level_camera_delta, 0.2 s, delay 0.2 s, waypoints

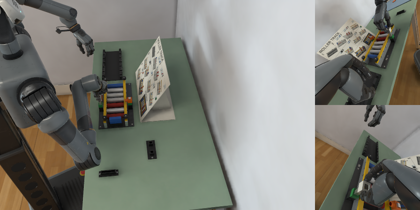R -297 1041 1049, 0 100 0, 11 0 99, 9, tips 17 29 124, 25 64 125, 6 45 64, -14 42 57. L -414 978 1356, 1 100 0, -87 1 50, 24, tips 17 -27 123, 25 -67 125, 6 -67 125, -13 -40 67. Base. Camera 1932, 1 72 69, 100 -1 0

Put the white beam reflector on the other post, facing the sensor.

R498510500500507497491t503515496i499485495m500500501r500500500 L500500500500500500501t500501500i500500500r500500500 B500500500
